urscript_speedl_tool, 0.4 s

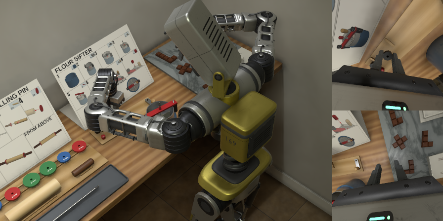R 9 1284 1618, -22 94 26, 76 0 65, 36. L -307 1407 1403, 0 100 1, 91 0 -42, 25. Base. Camera 1475, -4 71 71, 100 6 0

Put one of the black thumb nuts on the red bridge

speedl(in_tool([0.000, 0.000, 0.000, 0.00, 0.00, 0.00]), a=5) # right
rq_move(171) # right
speedl(in_tool([0.065, 0.167, -0.128, 0.00, 0.00, -0.13]), a=5) # left
rq_move(255) # left
set_base([0.000, 0.000, 0.000])
